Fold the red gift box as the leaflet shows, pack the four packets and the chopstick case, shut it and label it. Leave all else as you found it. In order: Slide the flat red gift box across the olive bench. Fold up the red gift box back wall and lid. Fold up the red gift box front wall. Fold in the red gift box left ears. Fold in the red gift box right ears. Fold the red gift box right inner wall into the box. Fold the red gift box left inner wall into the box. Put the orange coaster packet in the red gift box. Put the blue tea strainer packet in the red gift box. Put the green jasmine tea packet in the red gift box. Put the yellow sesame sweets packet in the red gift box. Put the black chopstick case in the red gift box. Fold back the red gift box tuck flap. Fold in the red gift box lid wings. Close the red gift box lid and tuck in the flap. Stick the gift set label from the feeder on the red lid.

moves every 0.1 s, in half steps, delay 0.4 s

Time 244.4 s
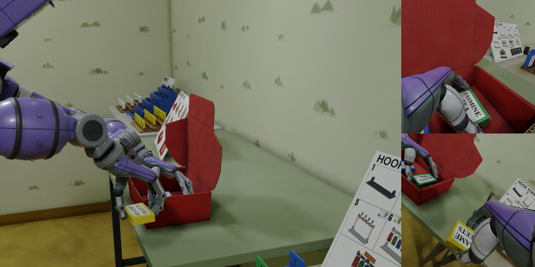C512 R464596497500600500589500546046t515514625i521575625m504575625r488574622e381534445 L476615567513580442401509490096t515508624i521399626m504394625r488397622e394575648

Li500499500
hold
Li500497499
hold
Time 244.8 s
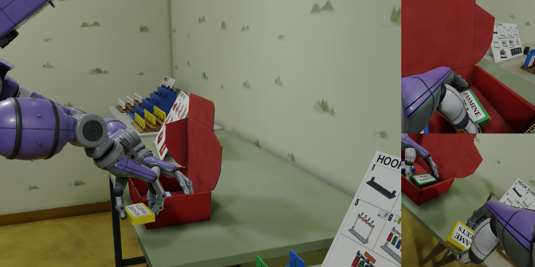C512 R464596497500600500589500546046t515514625i521575625m504575625r488574622e381534445 L476614567513580442401509490096t515510624i521397625m504396626r488396622e394575648

L498482500501500502500
L494454500501500504500
L493426502
L495412503e516456519
L479420517505508497500
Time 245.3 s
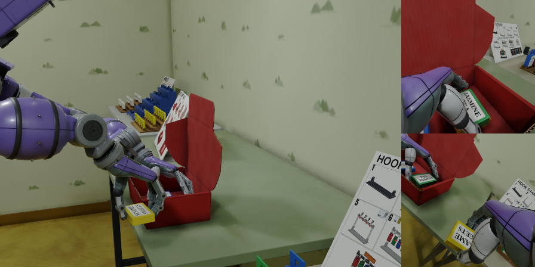C512 R464596497500600500589500546046t515514625i521575625m504575625r488574622e381534445 L476614567513580442401509490096t515510624i521398625m504396626r488396622e394575648

L450446541512516495500
R505500520500502500500 L429470560514524493500
R514500551500504500500 L422484569516528494500
R521498580500508500500 L429494577518530492500e440458580
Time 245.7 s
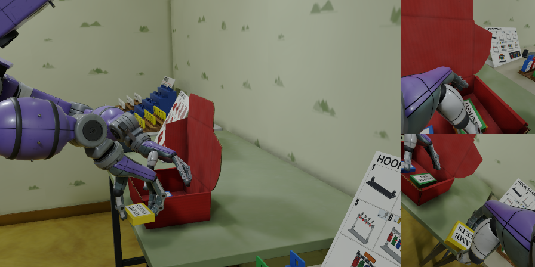C512 R464596497500600500589500546046t515514625i521575625m504575625r488574622e381534445 L475598568512581442401508491096t515510624i521398625m504396626r488396622e396566653

R527496596500510500500 L439500583518530492500e437452575
R527496604500510500500 L450502588518532492500
R522498605500510500500 L461504589518532492500
R522498601498510500500 L469504587518532492500
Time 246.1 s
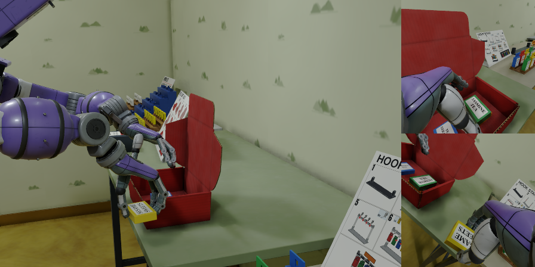C512 R466596504500600500590500544046t515514625i521575625m504575625r488574622e388536448 L460592581507586450401513509096t515510624i521398625m504396626r488396622e385559670

R523498601500510500500e579516562 L473502588518532492500
R519496604500508498500e577512569 L475500591521532491500
R509496601500506498500e567510569 L477500589519530490500
R495498606500504500500 L473502588518532492500
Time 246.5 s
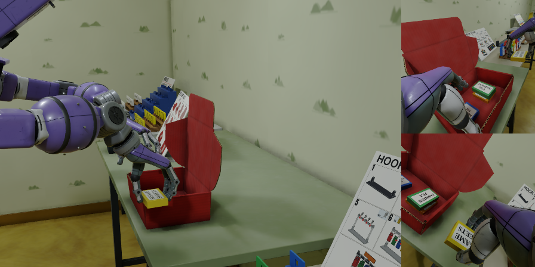C512 R472595526500600500593500537046t515514625i521575625m504575625r488574622e406541458 L450593600503592462407517533096t515510624i521398625m504396626r488396622e372550682

R487496606500504500500 L474500586520532493500
R478500608 L480504586521532491500
R473500605 L491508584519532490500
R473502607e541506589 L507512584519532490500
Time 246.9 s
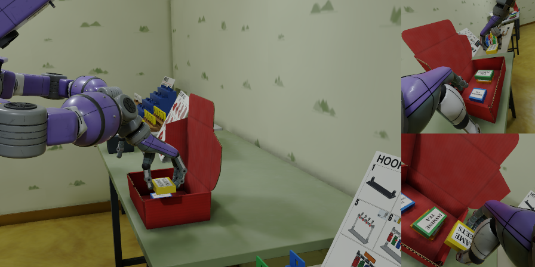C512 R475595548500600500595500531046t515514625i521575625m504575625r488574622e421544473 L444593619502597474418517555096t515510624i521398625m504396626r488396622e361545687

R481502607e536502592 L526514583521530491500
R488508602e529508594 L545520582521530491500
R493520593e520516592 L560524580518530492500
R495544569e508526566 L562522572518526492500
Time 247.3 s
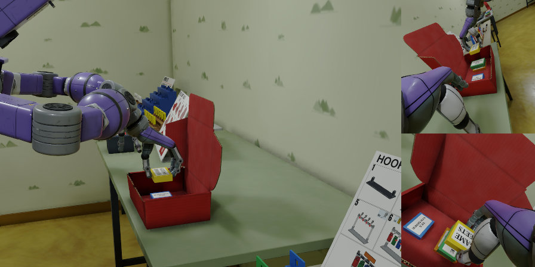C512 R470594571500600500595500530046t515514625i521575625m504575625r488574622e431547491 L441594638505599488435512575096t515510624i521398625m504396626r488396622e356545689

R500572533e497538534 L556518564517522492500
R500580508e491540510 L537512542512516495500
R498572501e491536504 L518506519
R498550500e493526502
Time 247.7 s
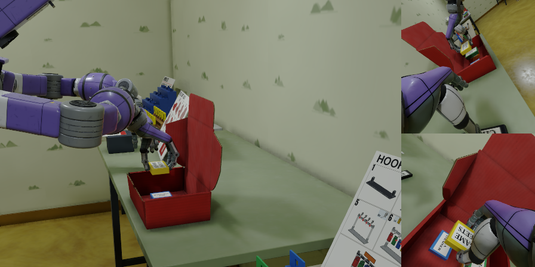C512 R467598592500600500595500530046t515514625i521575625m504575625r488574622e436550510 L451599656509600499454505588096t515510624i521398625m504396626r488396622e367547685

R498538500e494520500
R502520499e496510499
R500510498
hold
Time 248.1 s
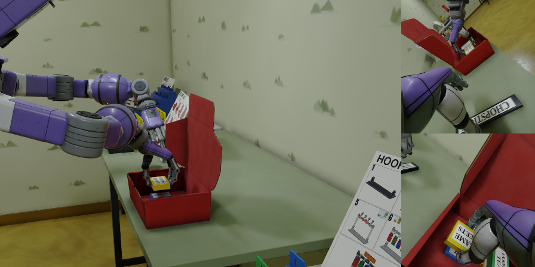C512 R467613594500600500595500530046t515514625i521575625m504575625r488574622e434557512 L458601663512599504462501593096t515510624i521398625m504396626r488396622e373548682

Rt501511499r499499500
R500500500 Lt500497501
Rt500505500i500498500m500498500 L504516501t500492501i500504500m500505500r500505500
Rt499500500i500501500m500501500r501500500 L512540503t500487501i500510500m500511500r500511500
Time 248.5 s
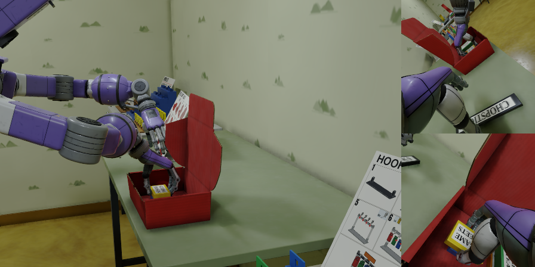C512 R468617594500600500595500530046t515514625i521575625m504575625r488574622e434559512 L458601663513599505462500593096t515510624i521398625m504396626r488396622e373548682

Rt500499500r501501500 L516556502t500489500m500511500r500511500
Rt500498500i500502500m500502500r501502500 L516558502500502500500t500491500i500505499m500511500r500511500
R500480500t500498500i500502500m500502500r500503500 L510554501t500496500i500506499m500510500r500510500
R498448500t500497500i500503500m500504500r500504500 L506550501t500495500i500503500m500505500r500504500e512516487
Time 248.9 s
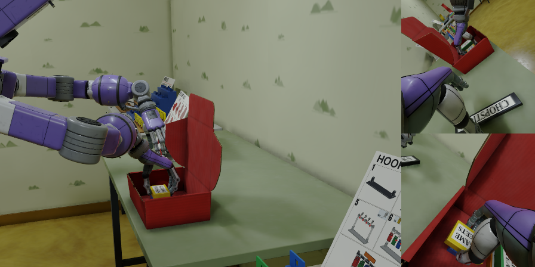C512 R467617594500600500595500530047t515513625i521576626m504575625r487575622e434559512 L459605664513599505462500592085t515502625i521403627m504401626r488401622e375549680

R498418493t500492500i500510500m500510500r500511500 L501544502i500503500m500504500r500504500
R500402485500498498500t500495500e509448480 L500540500i500504500
R498416458501492496500 L498530500t500497500i500503500m500502500r500502500
R493440422504486493500 Lt501485499i500509500m500506499
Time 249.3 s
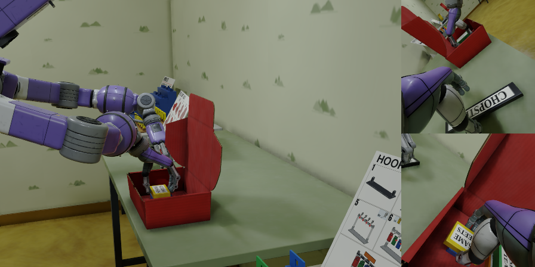C512 R467612594500600500595500530052t515511625i521578626m504578625r488578622e434557511 L461617664512599504463500593066t515494625i521412626m504414626r488413622e379555676

R487466398507482489500 Lt500499500i500500499m500501500
R489478392507478487500 Lt500503500i500500499m500499500
R488482394507478487500t500501500e436480372 Li500498500
R489480392507480489500e422474377 Lt500506500
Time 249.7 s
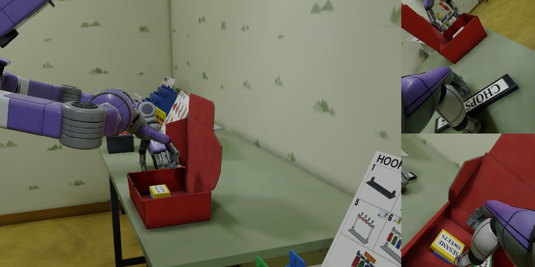C512 R467595585504600502594496535066t515506625i521587626m504587625r488587622e434548500 L461623664513599504463501593057t515488625i521415626m504417625r488415622e380557675

R486478387507480489500e405472380
R486476385505478489500 L500502500
R486478395505480489500 Lt500499500
R488480410506482491500
